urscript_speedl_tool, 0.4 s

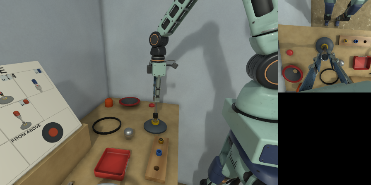R 87 267 645, 0 100 0, 5 0 -100, 28. Base. Camera 455, 0 35 94, 100 1 0

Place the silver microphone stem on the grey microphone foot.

speedl(in_tool([0.000, 0.000, 0.024, 0.00, 0.00, 0.00]), a=5)
rq_move(223)
set_base([0.000, 0.000, 0.000])
